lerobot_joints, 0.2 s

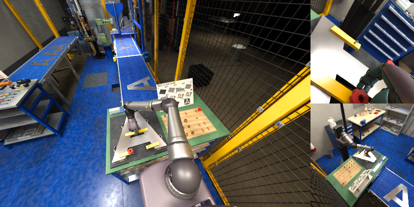R joints 13 90 66 66 128 -93 46, 498 156 88, 1 -1 -100, -100 0 -1, 33, tips 13 23 124, 24 71 125, 7 71 125, -10 43 56, -22 42 50. Torso joints 859. Base. Camera 21 131 896, 66 -20 -72, -29 -96 0
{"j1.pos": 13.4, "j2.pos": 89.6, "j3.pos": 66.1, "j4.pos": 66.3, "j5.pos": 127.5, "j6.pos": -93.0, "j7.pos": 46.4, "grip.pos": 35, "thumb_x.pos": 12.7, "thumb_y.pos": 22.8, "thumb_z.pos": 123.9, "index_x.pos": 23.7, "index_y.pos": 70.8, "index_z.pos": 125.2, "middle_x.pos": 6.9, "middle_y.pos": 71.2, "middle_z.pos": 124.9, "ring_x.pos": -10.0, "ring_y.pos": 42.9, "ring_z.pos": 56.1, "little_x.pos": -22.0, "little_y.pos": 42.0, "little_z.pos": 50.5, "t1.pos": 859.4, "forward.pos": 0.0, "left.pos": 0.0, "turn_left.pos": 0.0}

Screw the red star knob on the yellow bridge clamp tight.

{"j1.pos": 23.8, "j2.pos": 90.3, "j3.pos": 68.3, "j4.pos": 73.5, "j5.pos": 133.7, "j6.pos": -77.6, "j7.pos": 71.4, "grip.pos": 19, "thumb_x.pos": 19.5, "thumb_y.pos": 61.5, "thumb_z.pos": 108.1, "index_x.pos": 21.6, "index_y.pos": 52.9, "index_z.pos": 119.9, "middle_x.pos": 6.2, "middle_y.pos": 54.2, "middle_z.pos": 118.7, "ring_x.pos": -10.2, "ring_y.pos": 42.3, "ring_z.pos": 55.9, "little_x.pos": -21.5, "little_y.pos": 41.6, "little_z.pos": 50.8, "t1.pos": 858.1, "forward.pos": -0.1, "left.pos": 0.1, "turn_left.pos": 0.0}
